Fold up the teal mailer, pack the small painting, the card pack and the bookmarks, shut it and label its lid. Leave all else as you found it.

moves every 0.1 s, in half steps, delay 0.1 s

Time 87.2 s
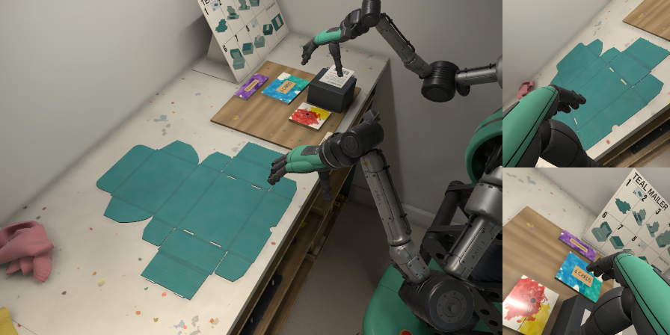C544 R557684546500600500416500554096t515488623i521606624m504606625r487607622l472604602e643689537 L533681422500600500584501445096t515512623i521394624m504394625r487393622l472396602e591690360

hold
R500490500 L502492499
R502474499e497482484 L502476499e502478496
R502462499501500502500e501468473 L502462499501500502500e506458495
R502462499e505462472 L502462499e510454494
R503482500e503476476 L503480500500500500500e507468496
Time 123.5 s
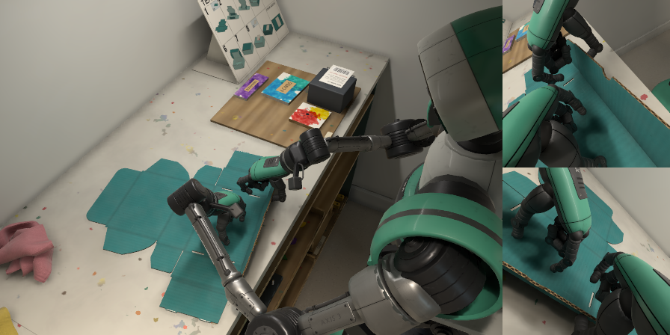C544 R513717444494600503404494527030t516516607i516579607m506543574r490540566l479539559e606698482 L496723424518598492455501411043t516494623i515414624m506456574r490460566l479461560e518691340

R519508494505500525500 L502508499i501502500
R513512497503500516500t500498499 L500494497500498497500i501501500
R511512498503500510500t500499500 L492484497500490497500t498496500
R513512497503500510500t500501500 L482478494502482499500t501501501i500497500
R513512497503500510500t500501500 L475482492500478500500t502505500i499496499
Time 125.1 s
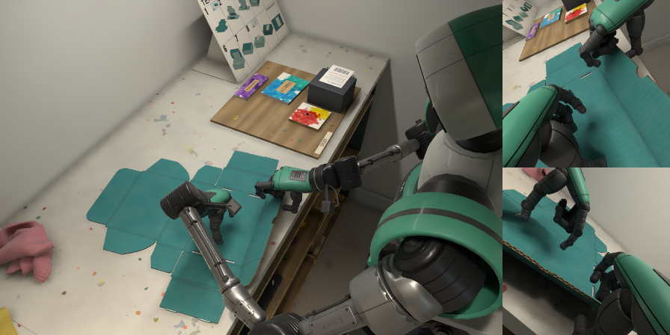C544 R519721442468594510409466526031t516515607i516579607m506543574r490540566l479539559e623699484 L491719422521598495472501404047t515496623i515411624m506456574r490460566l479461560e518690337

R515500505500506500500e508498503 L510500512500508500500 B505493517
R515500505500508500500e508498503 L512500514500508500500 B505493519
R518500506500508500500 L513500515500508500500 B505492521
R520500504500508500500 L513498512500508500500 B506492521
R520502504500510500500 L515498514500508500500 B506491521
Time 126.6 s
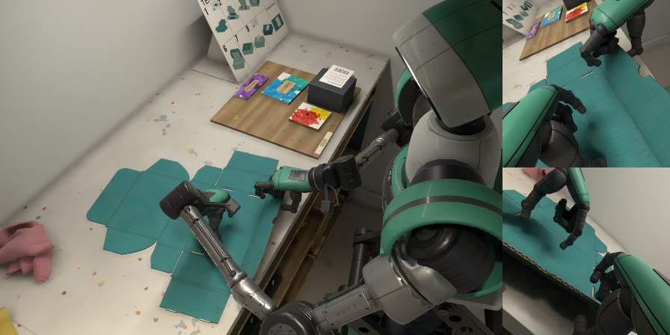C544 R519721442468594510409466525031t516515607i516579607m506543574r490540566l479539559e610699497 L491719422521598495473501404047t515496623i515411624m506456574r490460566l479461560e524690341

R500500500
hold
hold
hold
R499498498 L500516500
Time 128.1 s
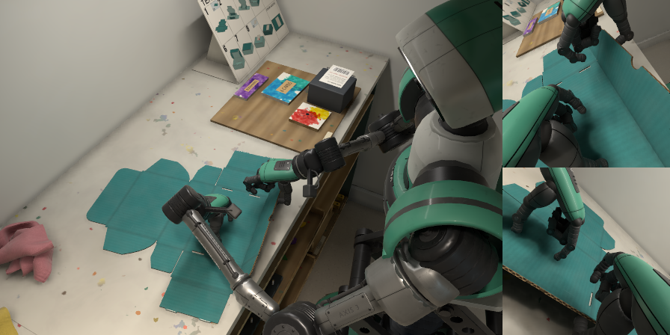C544 R514716443488599504405488527031t516515607i516579607m506543574r490540566l479539559e598702492 L490723423519598495473500404048t517497623i515411624m506456574r490460566l479461560e525691342

R457498511489500462500 Lt494497499
R455506512489500462500
R457510511491500465500 Lt493497499
R471508509496500480500t500502499
Lt494497500
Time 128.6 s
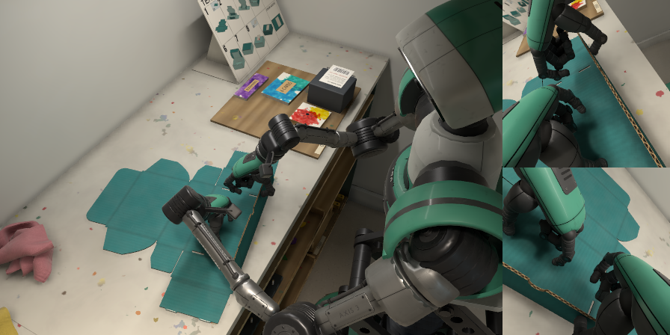C544 R505717445522597494406523526032t516515608i516579607m506543574r490540566l479539559e581701485 L490723422519598495473500404048t516496623i515410624m506456574r490460566l479461560e525691342

R494502502 Li499500501
Lt495498500
R491504502499500498500 Lt497498500
R483510504499500493500 L500532497500502497500
R474516506498500489500t500501498
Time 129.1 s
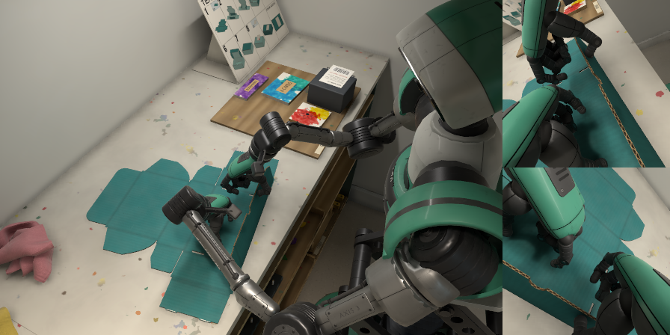C544 R504717445526596493407527525031t516515607i516579607m506543574r490540566l479539559e578700484 L490723422519598495473500404048t516496623i515411624m506456574r490460566l479461560e525691342

R472520508497502487500
R472522508495502485500 L502532499
R475524508497500487500
R477522507497500490500t500501499
R484516506
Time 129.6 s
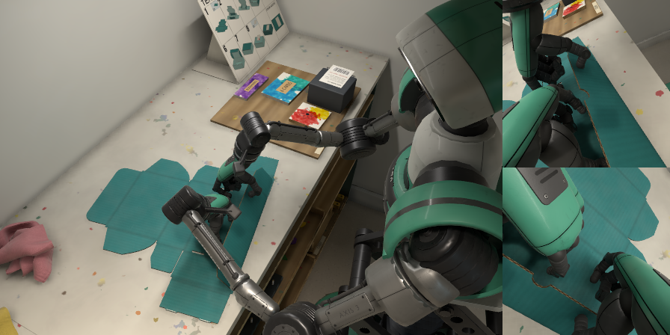C544 R499721447537592490411538524030t516516607i516579607m506543574r490540566l479539559e573699482 L490723422519598495472500404047t517496623i515411624m506456574r490460566l479461560e525691342

Li500499500
hold
hold
R510496499504502507500
R529480494506502513500e528508521
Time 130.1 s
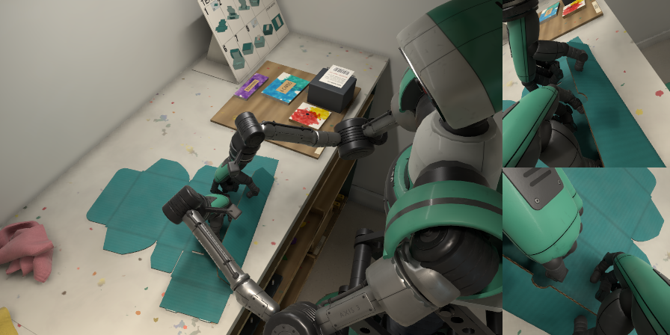C544 R499722447538592489412540524031t516515607i516579607m506543574r490540566l479539559e572699481 L490723422519598495472500404048t516496623i515411624m506456574r490460566l479461560e525691342

R539464493507500518500 Lt497498500
R536452496507500520500 Li500499500
R515440503507500523500
R490436516507500523500t500499500
R459448529504500517500
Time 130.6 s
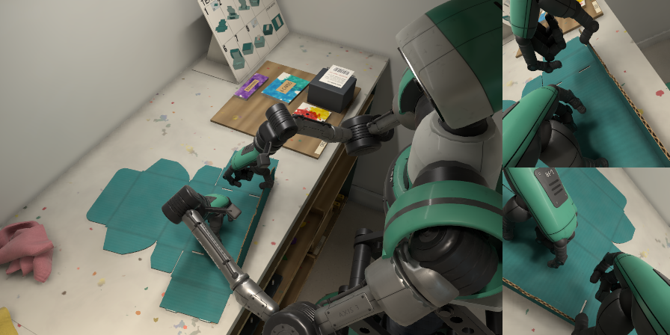C544 R505709446520598495406520526029t516517606i516579607m506543574r490540566l479539559e578700486 L490723423519598495472500404048t517496623i515411624m506456574r490460566l479461560e525691342

R434468540502500509500 L503528497502500499500
R419488543501500504500t500499500 L506508498505500512500
R409502544501500504500 L509488498508500525500
R407506542501500504500 L511484504512500532500
R410506543501500504500t500499500 L512490508511500535500t500500501i500501500
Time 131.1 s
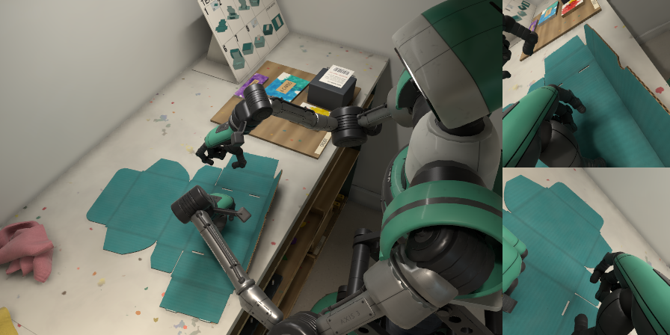C544 R483703459513599497404513526030t516516607i516579607m506543574r490540566l479539559e567692488 L491722423503600500472500404046t514495623i515410624m506456574r490460566l479461560e528693336

R413506543502500506500 L513500510510500536500t501501500
R411510544501502507500 L511502509509500535500
R410516543 L511502509510500533500
R410524540501500504500 L511504509510500533500
R414536534 L509508508509500529500
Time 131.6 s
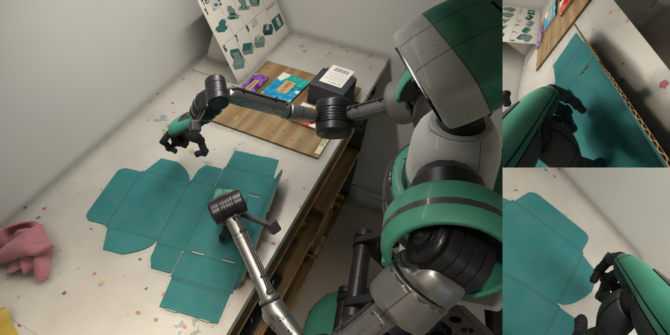C544 R461706470511599497404511527031t516516607i516579607m506543574r490540566l479539559e558685485 L493722426473596508472500404047t515495623i515411624m506456574r490460566l479461560e533696330

R418548531 L508514506507502523500
R423554529 L505524503503500513500
R427554528 L501530502501500504500
R453538519 L500530500t498499500
R481520508
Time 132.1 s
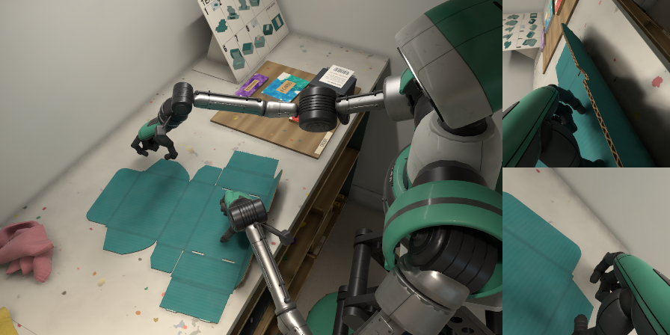C544 R441717478510599497404511526031t516516607i516579607m506543574r490540566l479539559e545672477 L494724427459590512472501404048t512497623i514411624m506456574r490460566l479461560e539698326

R493510504
Lt502498500i503499501
R496504501501500502500 Li504498501
R496516501500500500500 Lt503498500
R494532502499500496500 Lt504497500i504498501
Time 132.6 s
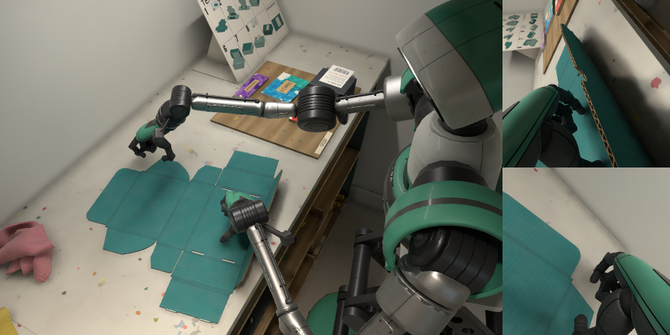C544 R440719478508600498404509526031t516516607i516579607m506543574r490540566l479539559e544671475 L494724427458590513472501404047t511497623i513412624m506456574r490460566l479461560e539698325

R494536502 Li504498501
R494534500499500496500 Lt505497500i505498501
R497530500
R498520501
R503514500 Li504498500
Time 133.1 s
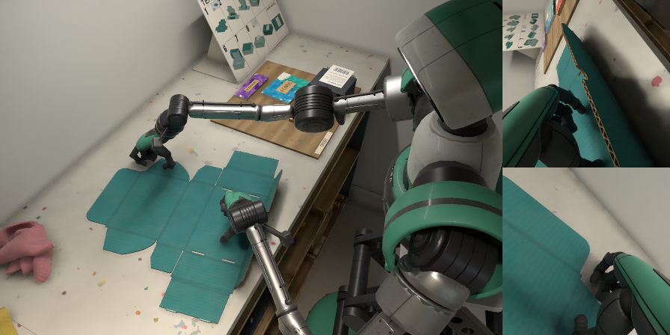C544 R440727478512599497404512526031t516516607i516579607m506543574r490540566l479539559e542668472 L494724427458590513473501404047t512496623i514411624m506456574r490460566l479461560e539698325

R507506499 Lt503497499
R509504498 Li504498500
R509504498 Lt502497500
R509504495
R510504497
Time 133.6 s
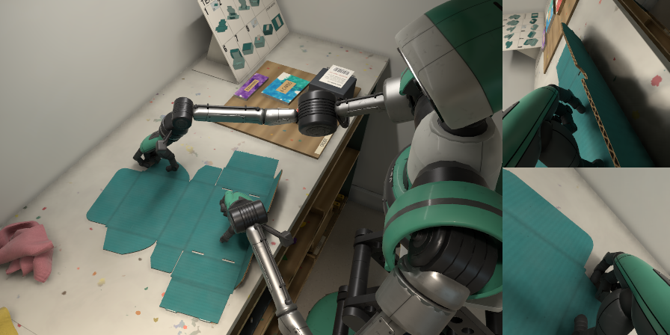C544 R442727477511599497404511527032t516516607i515581608m506543574r490540566l479539559e545674474 L494724427458590513473501404047t512496623i515411623m506456574r490460566l479461560e539698325

R507504496i501496500 Lt502496500i505498501
Lt501496500
Ri501492499
Ri501491499 Lt500497500
Ri502489499 Li504498501
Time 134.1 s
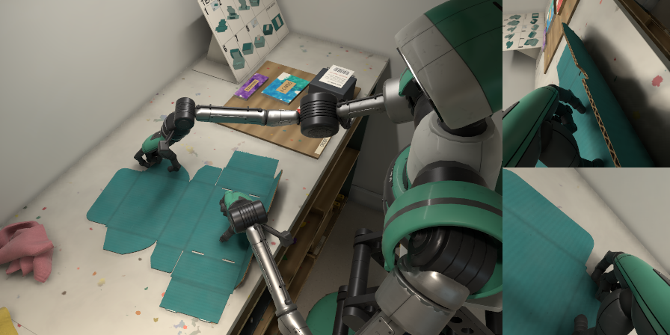C544 R443727476511599497404511527034t516516607i515584608m506543574r490540566l479539559e546675475 L493724427458590513473502404046t511495623i515411624m506456574r490460566l479461560e539698325

R502502499497500500500i502488498 Lt500497500
R503494500494500500500i502488498
R503486500493500498500i502487497
R504482499i502486497 Li504497501
R506478498497500497500i502485497
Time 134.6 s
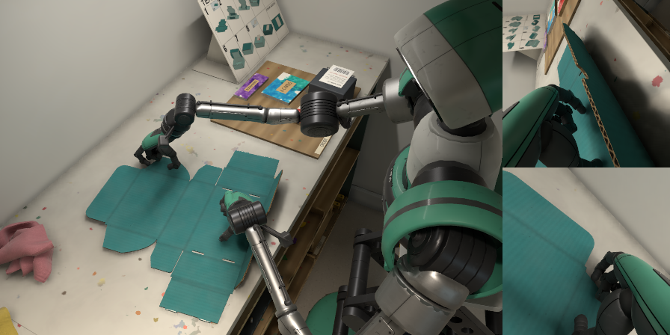C544 R443724477511599494404512527033t516516607i515583608m506543574r490540566l479539559e546675476 L494724427459590515472503404045t510495623i515412624m506456574r490460566l479461560e539698325

R507474496498500494500
R509470495496500493500i503484496 Lt501498500
R510470494498498491500i503483496 Li504496501
R509482495i503483495
R506496495i503482495
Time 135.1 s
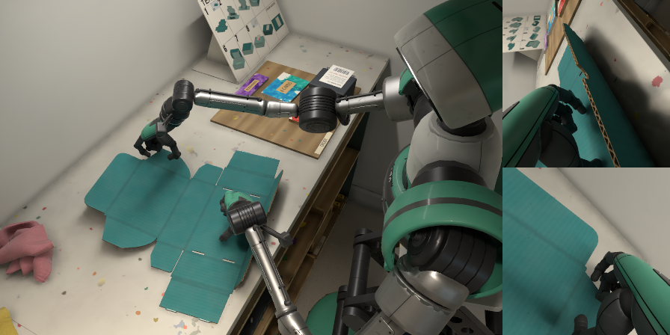C544 R444716477514599493405516527032t516516607i515582608m506543574r490540566l479539559e545673477 L494724427459590515472503404045t510494623i515412624m506456574r490460566l479461560e539698325

Lt502499501i504495501
Ri503482495
R506508495
R513494494495500494500 Li503494500
R520476493491500492500i503482495e506498516
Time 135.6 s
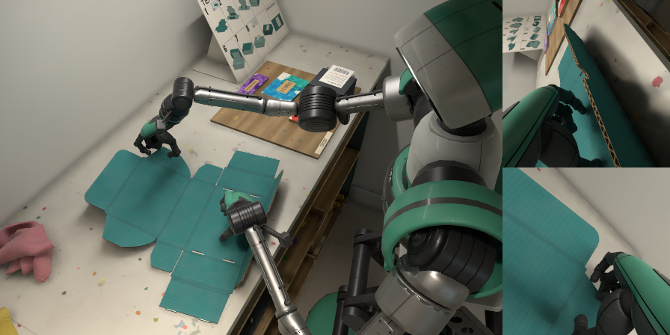C544 R445714477515599493405516527032t516516607i516580607m506543574r490540566l479539559e545672477 L494724427459590515472503404045t510495623i516412625m506456574r490460566l479461560e539698325

R528466492488500489500 Li503493500
R529466491487500488500
R531466490485502486500 Lt502500500i503493500
R531464490483502483500i501493500
R532464488483502483500i500498502 Lt502500500i503492500
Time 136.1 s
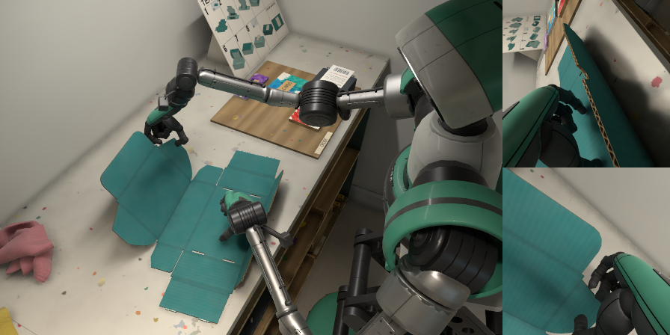C544 R452703475522596481408527528024t516516607i518566603m506543574r490540566l479539559e546671481 L494724427459590515472503404045t509494623i515412624m506456574r490460566l479461560e539698325

R535462491484502487500i499505504e507494523
R539464493485504492500i498512504e516504531 Lt502501500
R542468493486504496500i498512502
R545472491486504499500i499508501
R545476491487504500500 Li503493499
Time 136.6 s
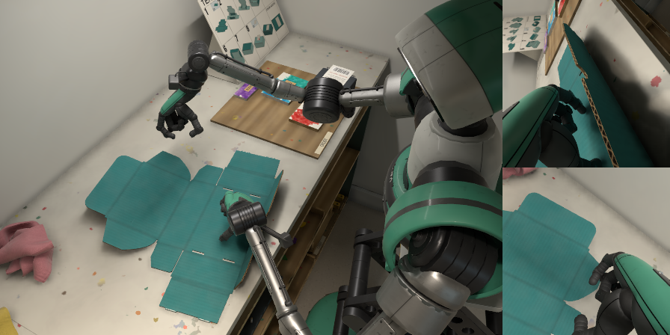C544 R464692470527590466411537526030t516516607i516577607m506543574r490540566l479539559e551674487 L494724427459590515472503404045t509494623i515411624m506456574r490460566l479461560e539698325

R529486494490502501500
R510496499
Lt502500500i503493500
hold
Lt502500501
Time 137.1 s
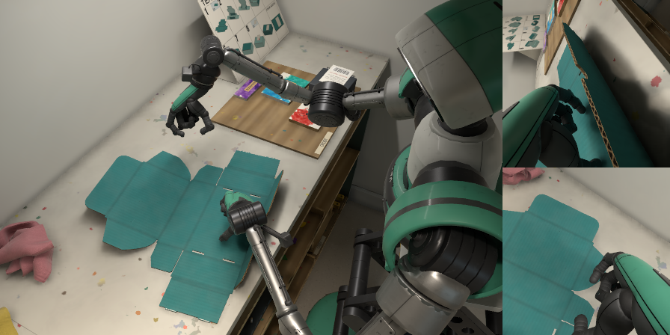C544 R469690469526589462411537525030t516516607i516578608m506543574r490540566l479539559e553677488 L494724427459590515472503404045t509494623i515411623m506456574r490460566l479461560e539698325

Lt502500501
R495504504 Li503493501
R494506505
hold
Lt503500500
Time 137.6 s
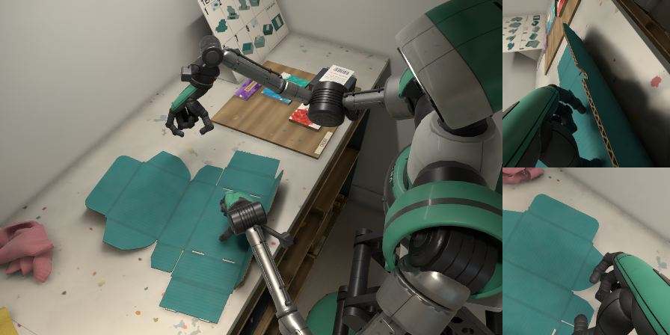C544 R468690469526589462411537525030t516516607i516578608m506543574r490540566l479539559e553676488 L494724427459590515472503404045t509494623i515411624m506456574r490460566l479461560e539698325

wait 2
R458528510510498502500
R422552519521494506500
R406562523525494508500 Li504492500
R408562521525494508500 Lt503499501
R421564518523494509500
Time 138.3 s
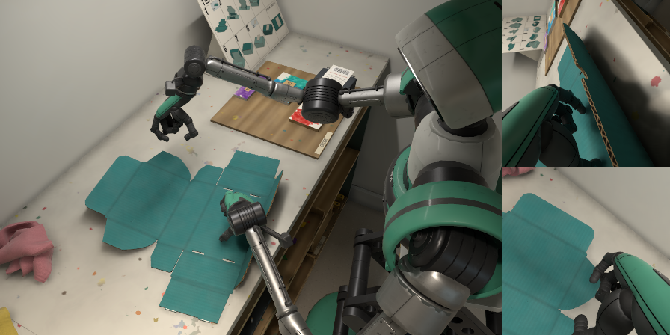C544 R456699473525593474409532526030t516516607i516578608m506543574r490540566l479539559e547670484 L494724427459590515472503404045t509494623i515411624m506456574r490460566l479461560e539698325

R435568516522496507500
R457570511517496504500
R474566504514498501500
R490558501
R500544500506500500500 Li503492499
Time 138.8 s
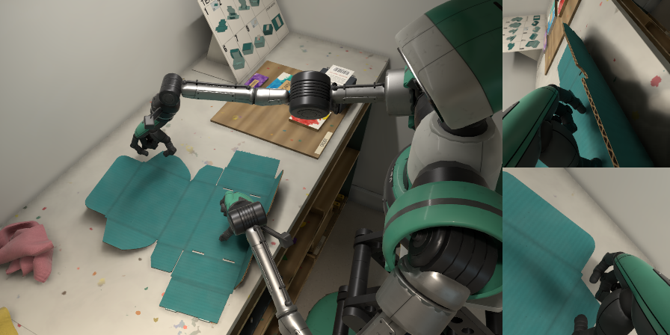C544 R442716477524597491407525527030t516516607i516578608m506543574r490540566l479539559e537657470 L494724427459590515472503404045t509493624i515411624m506456574r490460566l479461560e539698325

R508530501 Lt502500500
R516512497
R517496496499500498500
R513482497499498496500
R510474497498500494500
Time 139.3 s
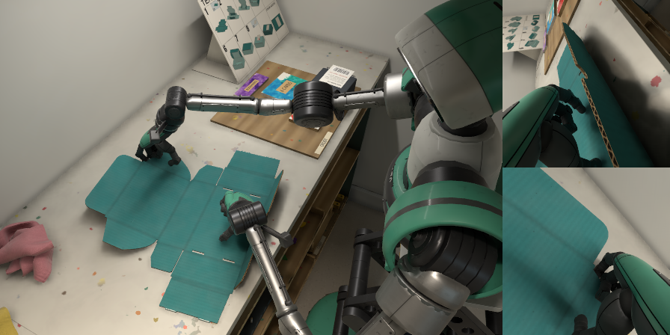C544 R445721476523597494407524528031t516516607i516579608m506543574r490540566l479539559e541666474 L494724427459590514472503404045t509493623i515411623m506456574r490460566l479461560e539698325

R509470498496500495500
R511468498493500495500 Li503493501
R513466497493502495500i500498499
R516464497490502495500
R519464497490502495500i500497499m500501500
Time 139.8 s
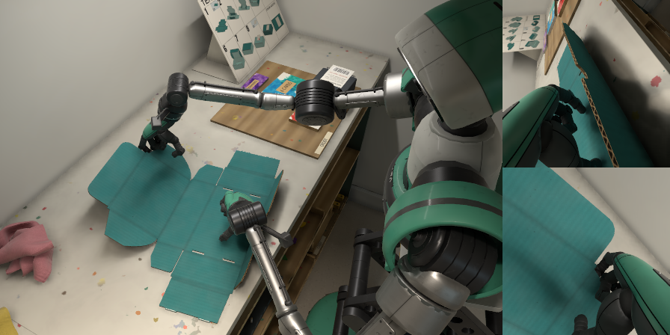C544 R449712474527596490408528527031t516516607i516580608m506543574r490540566l479539559e543667477 L494724427459590515472503404045t509494623i515411624m506456574r490460566l479461560e539698325

R521466497489502496500
R520470496488502495500
R513482500i500496499
hold
hold
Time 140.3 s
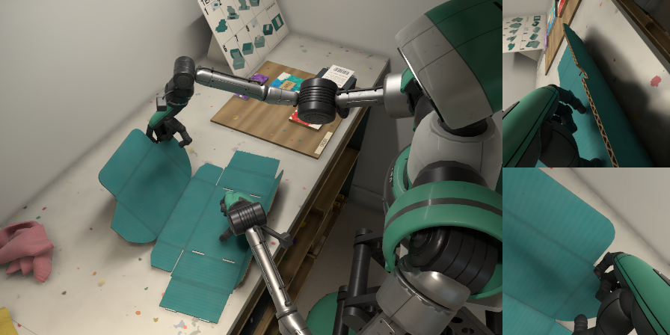C544 R454703473529594481409533526032t516516607i516580608m506544574r490540566l479539559e545669481 L494724427459590515472503404045t509493623i515411624m506456574r490460566l479461560e539698325

Ri500496498m499500501 Li504493499
R498502501497502500500
R511492498490504498500e509504516
R527480495483506496500i500496499m500500501e518510530
R536478493483506499500e526518536
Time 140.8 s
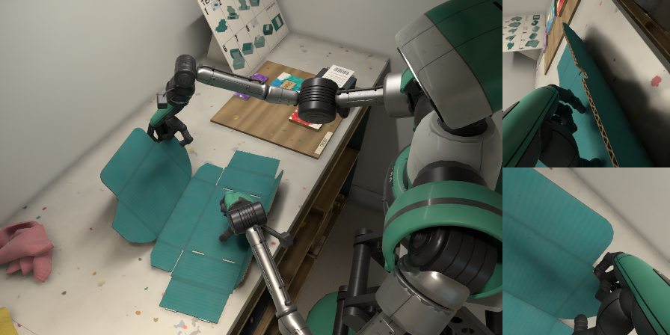C544 R456702472529593478410535526031t516516607i516579607m506544574r490540566l479539559e545669482 L494724427459590514472503404045t509493623i515410623m506456574r490460566l479461560e539698325

R538480492483506502500i501495499e530526532 Lt503499500
R542484490484504503500 Li504493501
R540488492486504502500
R525494495i500495498
Rm501501501 Lt502498500
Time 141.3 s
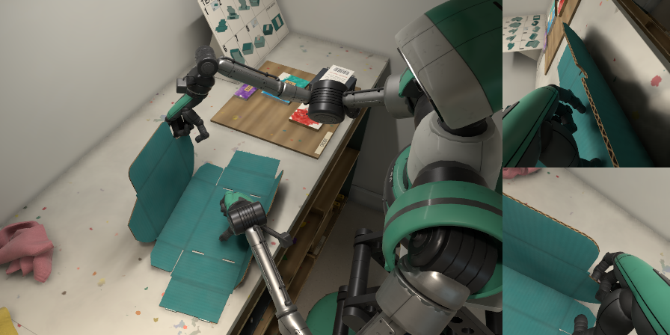C544 R466696468526590464410536526030t516516607i516578608m506543574r490540566l479539559e554676490 L494724427459590515472503404045t509493623i515410624m506456574r490460566l479461560e539698325

Li503493500
hold
R497502503498500501500t499497503i499500504 Lt503498501i503494500
R504504505499492511500t499493510i498507514
R511504509500486524500t499490515i498514519
